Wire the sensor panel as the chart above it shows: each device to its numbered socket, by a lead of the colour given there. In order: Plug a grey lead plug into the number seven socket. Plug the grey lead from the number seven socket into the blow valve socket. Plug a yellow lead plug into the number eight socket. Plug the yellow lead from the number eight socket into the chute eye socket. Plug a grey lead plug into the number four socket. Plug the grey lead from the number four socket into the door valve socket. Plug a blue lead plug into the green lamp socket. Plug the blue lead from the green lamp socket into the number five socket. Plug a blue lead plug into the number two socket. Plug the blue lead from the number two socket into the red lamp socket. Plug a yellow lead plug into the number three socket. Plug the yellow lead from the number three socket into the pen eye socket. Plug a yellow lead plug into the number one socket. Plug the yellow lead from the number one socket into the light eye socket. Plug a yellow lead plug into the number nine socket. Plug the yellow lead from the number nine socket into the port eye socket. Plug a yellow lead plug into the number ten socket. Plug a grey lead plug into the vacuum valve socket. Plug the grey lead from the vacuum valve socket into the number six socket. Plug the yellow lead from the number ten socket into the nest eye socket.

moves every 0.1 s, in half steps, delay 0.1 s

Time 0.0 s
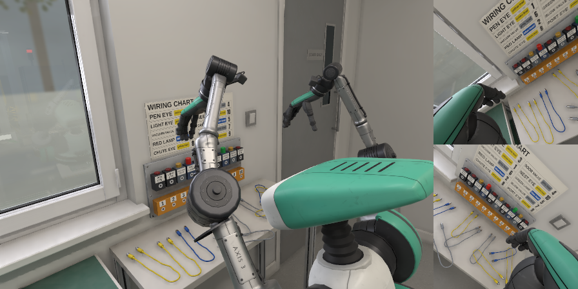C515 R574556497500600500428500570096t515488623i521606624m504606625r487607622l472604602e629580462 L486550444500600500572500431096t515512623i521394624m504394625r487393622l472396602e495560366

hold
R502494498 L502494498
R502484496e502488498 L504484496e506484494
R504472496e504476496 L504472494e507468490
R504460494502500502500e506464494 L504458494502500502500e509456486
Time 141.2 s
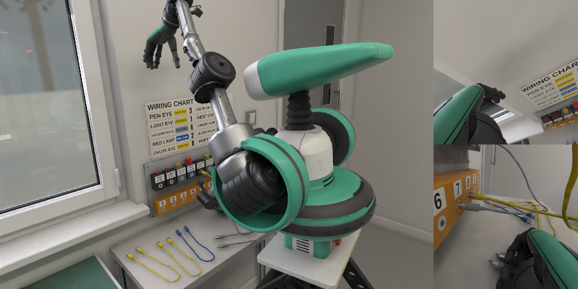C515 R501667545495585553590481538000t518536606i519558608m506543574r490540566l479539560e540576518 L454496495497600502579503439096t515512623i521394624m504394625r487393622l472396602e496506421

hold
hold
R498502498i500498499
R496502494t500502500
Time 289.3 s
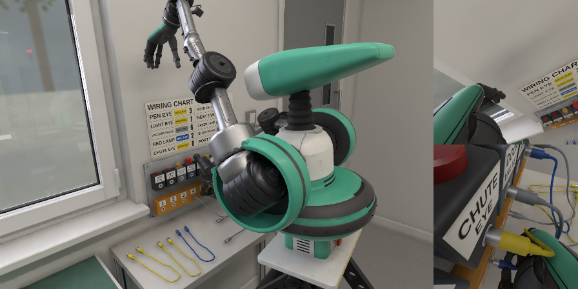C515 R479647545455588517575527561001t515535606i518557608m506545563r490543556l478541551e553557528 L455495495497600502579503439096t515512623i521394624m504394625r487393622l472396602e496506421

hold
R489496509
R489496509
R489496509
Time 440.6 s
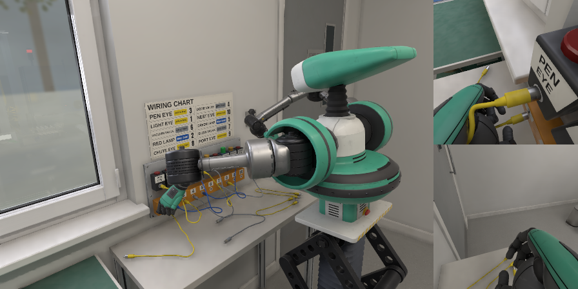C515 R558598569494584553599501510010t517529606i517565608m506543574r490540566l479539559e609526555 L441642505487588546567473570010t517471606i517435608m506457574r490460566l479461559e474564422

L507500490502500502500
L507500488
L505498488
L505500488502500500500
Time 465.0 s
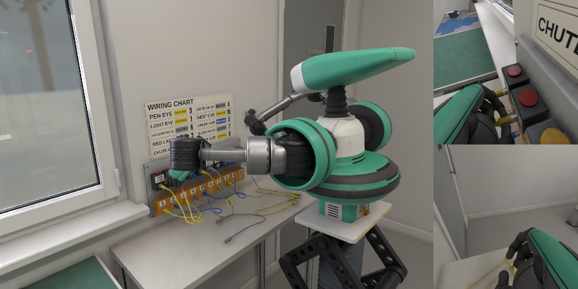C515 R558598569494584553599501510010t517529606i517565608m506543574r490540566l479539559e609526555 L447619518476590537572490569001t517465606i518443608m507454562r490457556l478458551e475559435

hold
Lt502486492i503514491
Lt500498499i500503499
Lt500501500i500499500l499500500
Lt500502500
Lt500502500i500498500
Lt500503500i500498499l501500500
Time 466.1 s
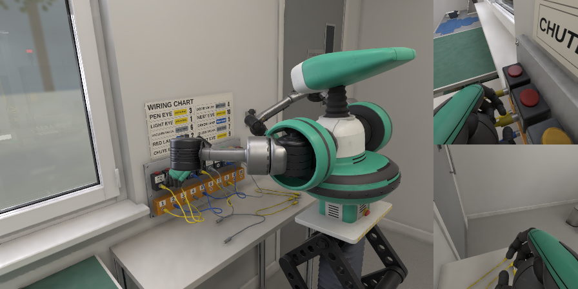C515 R558598569494584553599501510010t517529606i517565608m506543574r490540566l479539559e609526555 L447619518476590537572490569012t517472607i517435608m507455565r490458557l478459552e475559435

Lm500500505l500500503
Lm500501505r500500504l500500503
Ll500500502
Lr500500502l501501502
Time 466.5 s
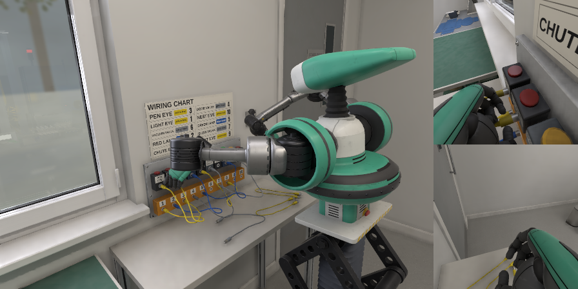C515 R558598569494584553599501510010t517529606i517565608m506543574r490540566l479539559e609526555 L447619518476590537572490569011t517471606i518434608m507456572r490460563l478460557e475559435

hold
R502500500 L500498500t500502500i499499499r500500501
R504504500500504500500e498494496 L502492496
R508506500500506500500e496492494 L504486494
R510510501500508500500e496492494 L504480492
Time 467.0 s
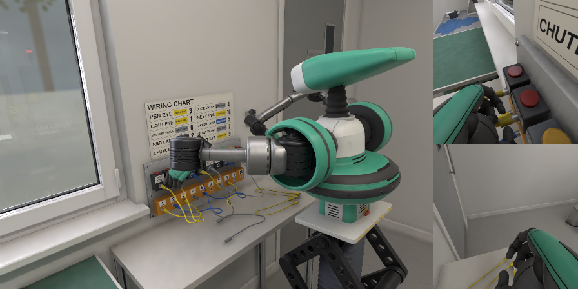C515 R559598569495584553600501509010t517529606i517565608m506543574r490540566l479539559e609526555 L448619518476590537572490569012t517472606i517434607m507457574r490460566l479461559e475558434

R512514503500512500500e496496498 L506476494
R518518503500516500500 L508472494
R522522503500518502500 L509470490500496500500
R524528503500520502500 L513472481502488502500
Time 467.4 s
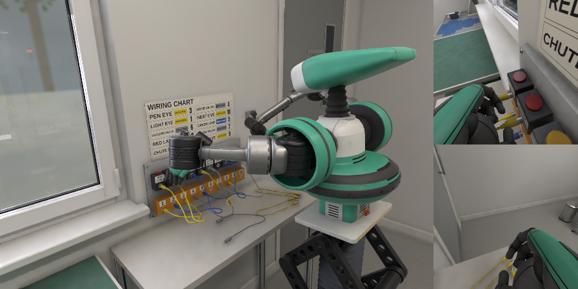C515 R561601570499584554600501501010t517529606i517565608m506543574r490540566l479539559e608525554 L449614516476590537572490569013t518473606i517433607m507457574r490460566l479461559e475556433

R524528503500522502500 L516470473504482506500
R526530501500524500500 L514472465504478506500
R526532501500524500500 L514474459504476506500
R522534503500524500500 L514480457504476506500
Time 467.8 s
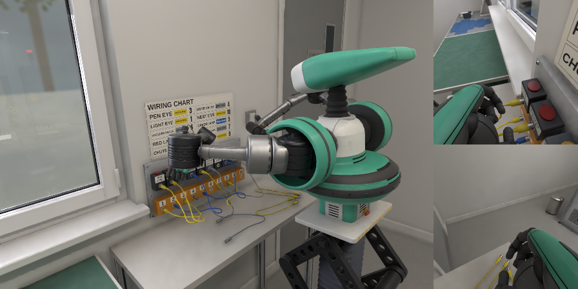C515 R567608570507584553599502484010t517529606i517565608m506543574r490540566l479539559e609529556 L451607511469588536564491577013t518473606i517433607m507457574r490460566l479461559e474555430

R522532503500524502500 L514482459504476506500e501486490
R520532501500524502500 L518486467502474506500e502476500
R520530501500524502500 L522488473502474504500e503474510
R520532499500522500500 L525492477500474502500e503478514
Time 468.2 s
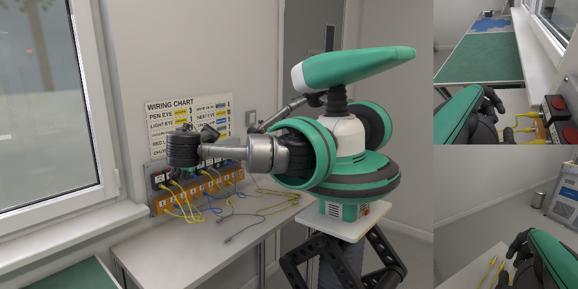C515 R572615571516584551594503467010t517529606i517565608m506543574r490540566l479539559e610533558 L454603502459585532549491587013t518473606i517433607m507457574r490460566l479461559e474552427

R518530501500522500500 L525492479500472500500e503478516
R516530499500524502500e507528510 L525492479500472500500e505476518
R514532497500524502500 L523494479498472500500e507474518
R516536495500522502500 L525496479498472498500e507474516
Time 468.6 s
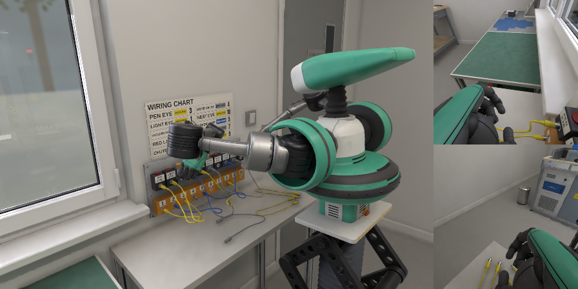C515 R576621571524584548587503451010t517529606i517565608m506543574r490540566l479539559e611539560 L459602496452584524531491595013t518473606i517433607m507457574r490460566l479461559e475547430

R512532497500522502500 L523492481500472498500e509468515
R512536493500520500500 L523496483500472500500e509472515
R512536493500516500500 L523496483500472500500e509476515
R512532495498514500500 L523492485500474498500e509476515
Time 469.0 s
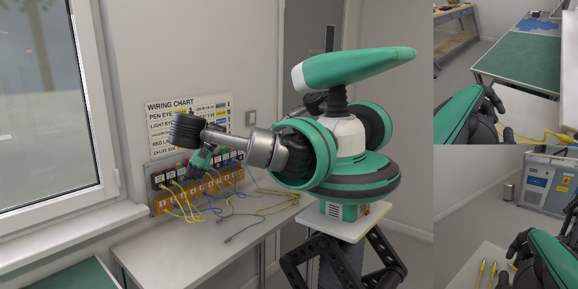C515 R580629569531584544578504437010t517529606i517565608m506543574r490540566l479539559e611544562 L465601492448585513510491599013t518473606i517433607m507457574r490460566l479461559e477541434

R512534493498512500500 L523494485500474498500e509480515
R513534491500512500500 L523496485498472500500e509484515
R512536493500512498500 L523496485498472500500e507488512
R510534495498512498500 L523494487500472500500e506486506
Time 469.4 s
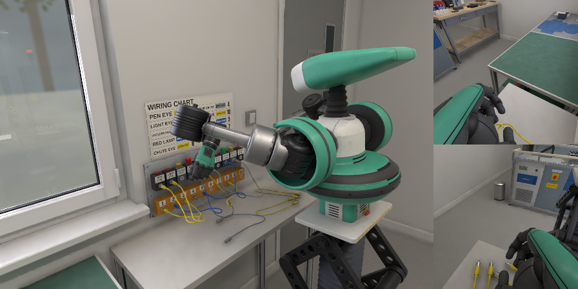C515 R582637567536584540571503430010t517529606i517565608m506543574r490540566l479539559e611549563 L470600488447585502490491599013t518473606i517433607m507457574r490460566l479461559e479536437

R508536494498512500500 L523496487500472498500e506488506
R508540492498510500500e506536504 L523498487500474498500e504494506
R508538494500510500500 L523496489500474500500e506492506
R508538494500512500500 L523496491500472500500e508484508
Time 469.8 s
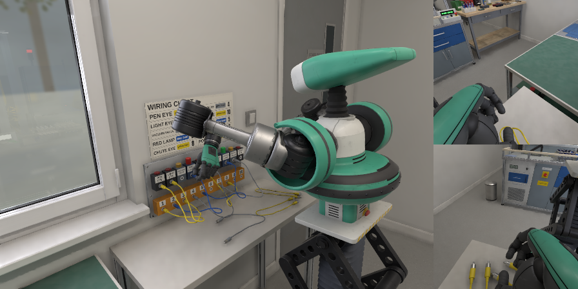C515 R584645566540584536565501424010t517529606i517565608m506543574r490540566l479539559e610555563 L475599485448585491470491595013t518473606i517433607m507457574r490460566l479461559e480534438

R506538496498512500500e504538502 L523500491500472500500e508484508
R504536498498510500500e508542500 L522496493500472500500e506490504
R506540500500506500500 L523500491500474498500e502502504
R504532502 L520498495500476498500
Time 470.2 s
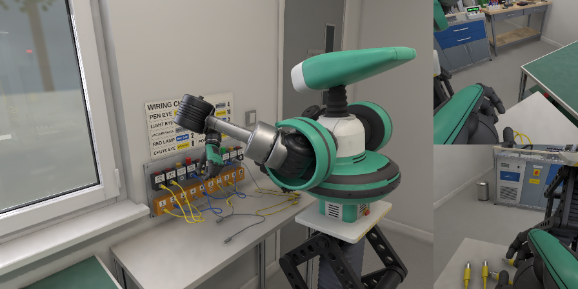C515 R586654565544584531558500419010t517529606i517565608m506543574r490540566l479539559e611563563 L480599483450585481451491587013t518473606i517433607m507457574r490460566l479461559e482531440

R502528500 L518500495500480500500
R502522500 L514500497500484500500
R504520500 L512500497500486500500
R504514500 L508500498500490500500
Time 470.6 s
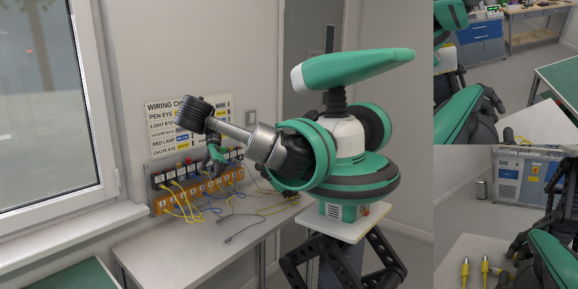C515 R587660565544584531557500418010t517529606i517565608m506543574r490540566l479539559e610567563 L484598481454585473439491578013t518473606i517433607m507457574r490460566l479461559e482532440

R504508498 L506500500500494500500
hold
R500500500
hold
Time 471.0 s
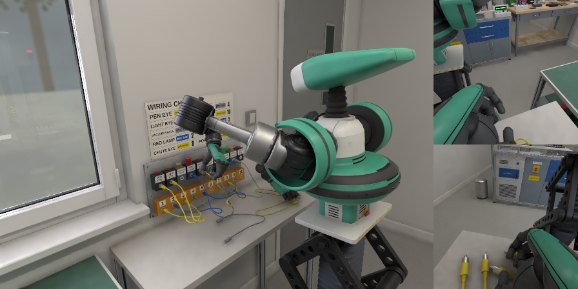C515 R587662565543584531557501418010t517529606i517565608m506543574r490540566l479539559e610568563 L485598481455585471434491575013t518473606i517433607m507457574r490460566l479461559e482532440

hold
R500500500
hold
R500502502
R500504502
R498504504
R498504504498500500500
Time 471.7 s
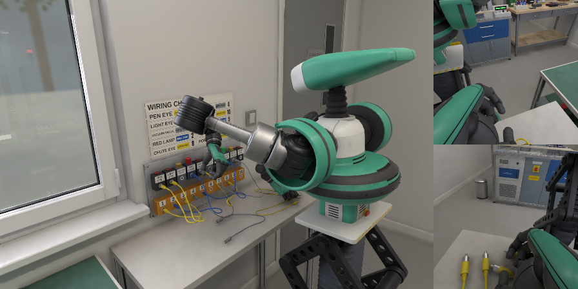C515 R587663566543585531557501418010t517529606i517565608m506543574r490540566l479539559e610569562 L485599481455585471435491575013t518473606i517433607m507457574r490460566l479461559e482532440

R498506504
R500508504
R500508502
R500510502
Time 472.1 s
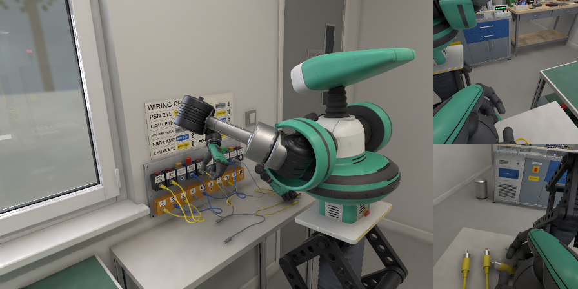C515 R587664567544585530557500418010t517529606i517565608m506543574r490540566l479539559e609570562 L485599481455585471435491575013t518473606i517433607m507457574r490460566l479461559e482532440

R498510502e500516496
R496508502e502518496
R496508504e500516496
R498508504
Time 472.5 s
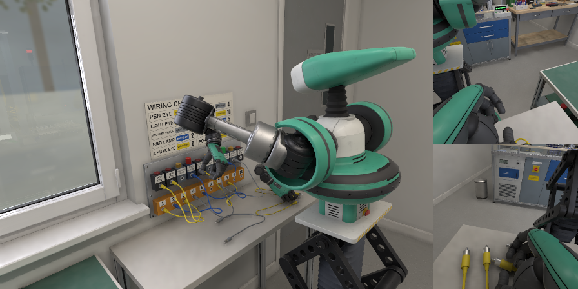C515 R586666567544585530557500418010t517529606i517565608m506543574r490540566l479539559e609573561 L485598481455585471435491575013t518473606i517433607m507457574r490460566l479461559e482532440

R498508504
R496508506
R496506506
R498506504
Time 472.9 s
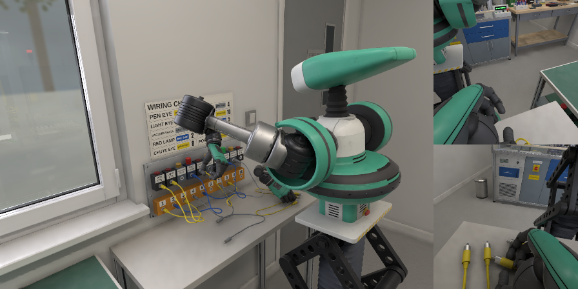C515 R585668568544585530557500418010t517529606i517565608m506543574r490540566l479539559e608575561 L485599481455585471435491575013t518473606i517433607m507457574r490460566l479461559e482532440

R500506500
R500506500
R500506500
R500500500
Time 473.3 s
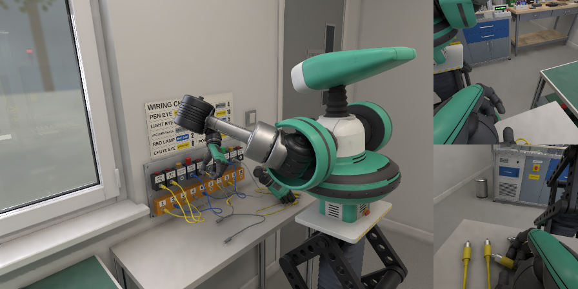C515 R585669568544585530557500418010t517529606i517565608m506543574r490540566l479539559e607576560 L485598481455585471435491575013t518473606i517433607m507457574r490460566l479461559e482532440

hold
hold
Rm500500501
R502500500
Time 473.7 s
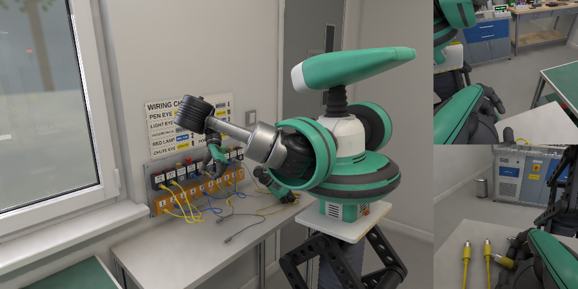C515 R585669568543585530557500418010t517529606i517565608m506543574r490540566l479539559e607576560 L485599481455585471435491575013t518473606i517433607m507457574r490460566l479461559e482532440

hold
hold
Rt500501500i500498500
Rt500505500i500495500
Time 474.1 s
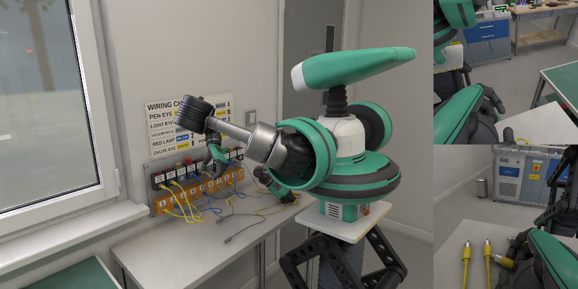C515 R585669568543585530557500418010t517529606i517565608m506543574r490540566l479539559e607576560 L485599481455585471435491575013t518473606i517433607m507457574r490460566l479461559e482532440

hold
Ri501495500
R500500498i500501500
Rt500501500
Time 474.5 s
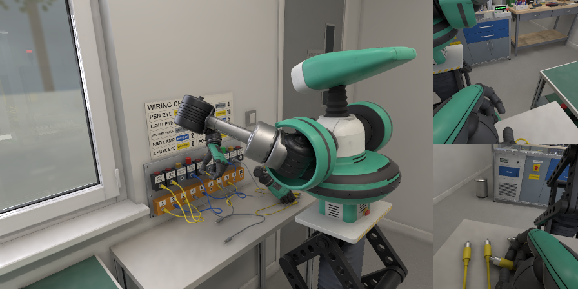C515 R585669568543585530557500418004t517533606i518561608m506543574r490540566l479539559e607576560 L485599481455585471435491575013t518473606i517433607m507457574r490460566l479461559e482532440

Rt500498500i500497499
Rt501501499i501494498m500500498r500500498l500500499
R502500498t501504497i502491496m500500497r500500497l500500497
Ri501494497m500500497
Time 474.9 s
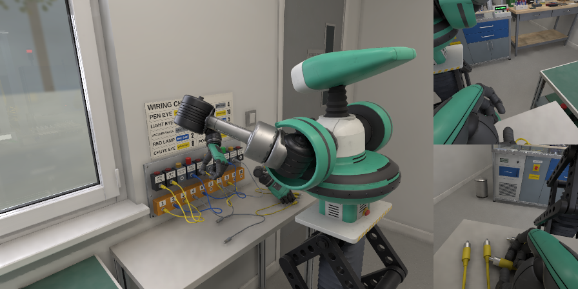C515 R585669568543585530557500418004t518533606i518560608m506543574r490540566l479540559e607576560 L485599481455585471435491575013t518473606i517433607m507457574r490460566l479461559e482532440

R500500498t500503499i500497499m500500497r500500497
Rt500502500m500500497r500500497l500500498
R500498498m500500497l500500498
Rm500500497r500501497l500501498
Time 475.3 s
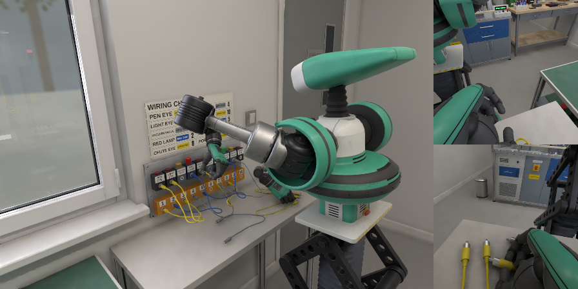C515 R585669568543585530557500418002t518534606i518558607m506543570r490540562l479540556e607576560 L485599481455585471435491575013t518473606i517433607m507457574r490460566l479461559e482532440

hold
hold
R500500500
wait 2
R500496500
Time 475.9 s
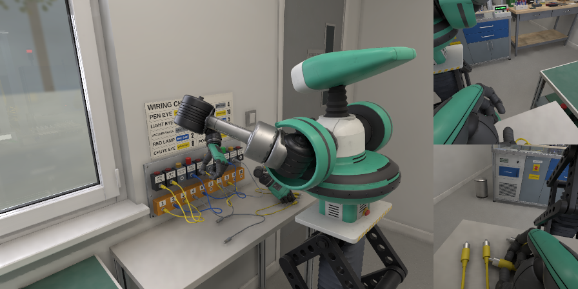C515 R585669568544585530557500418002t518533606i518558608m507543567r490541559l479541554e608576560 L485599481455585471435491575013t518473606i517433607m507457574r490460566l479461559e482532440

R498490500t500503498i501496498m500501499r500501499l500500499
R496484500m500501498
R496482498t500504498i501495498r500501498l500501498
R496478498
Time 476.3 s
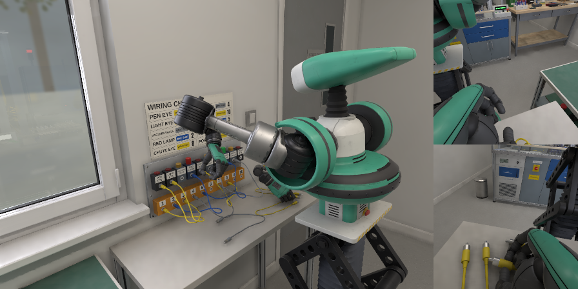C515 R585667568543585530557500418003t518534606i519558608m507544565r490542558l478541553e608575561 L485599481455585471435491575013t518473606i517433607m507457574r490460566l479461559e482532440

R494474500500498500500m500500499r500501499
R492474500502490500500
R490474497502480502500
R488472497504474502500
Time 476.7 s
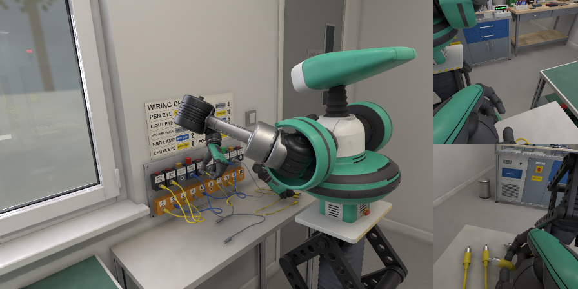C515 R583662568541585533562501421002t518534606i519558608m507544564r490543557l478542552e608571561 L485599481455585471435491575013t518473606i517433607m507457574r490460566l479461559e482532440

R488472499504474502500
R486474501502474502500
R484476503502474502500
R484480503504474502500
